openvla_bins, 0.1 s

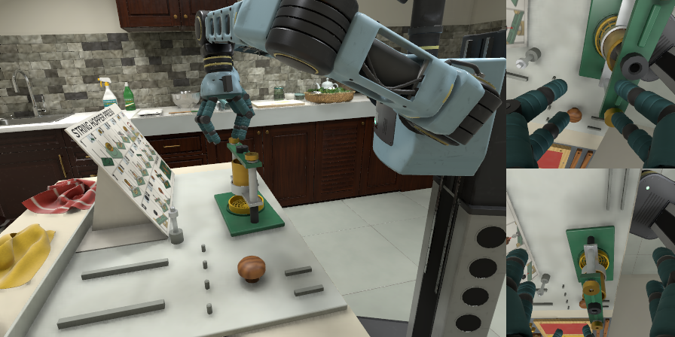R -72 -158 850, 9 99 9, 98 -11 18, 112, tips 18 -66 131, 19 66 131, -19 66 131, -19 -66 131. L -61 -75 653, 9 97 22, 88 -18 43, 43, tips 19 30 131, 19 -29 131, -19 -29 131, -19 30 131. Base. Camera 377, -4 -94 -34

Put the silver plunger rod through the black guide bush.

128 128 128 128 128 128 255 128 128 128 128 128 128 128 128 128 128 128 128 124 130 125 131 117 126 90 128 127 128 128 130 128 128 130 128 128 125 128 128 128 128
